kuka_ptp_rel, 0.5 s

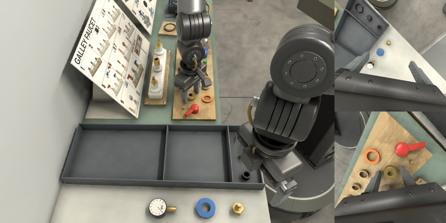R joints 98 15 -129 94 -53 5 -122, 530 -169 27, 0 0 -100, 94 34 0, 52. L joints 110 24 -110 78 -83 20 142, 603 250 239, 0 0 -100, 0 100 0, 110. Torso joints 785. Camera 838 406 761, -22 -58 -78, -90 42 -7

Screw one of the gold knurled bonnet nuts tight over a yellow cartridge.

R: PTP_REL {A1 -0.05, A2 -0.03, A3 0.00, A4 -0.06, A5 -0.01, A6 -0.01, A7 -0.04}
R: GRIP(45.0)
L: PTP_REL {A1 -0.01, A2 -0.02, A3 -0.01, A4 -0.06, A5 0.00, A6 0.01, A7 -0.03}
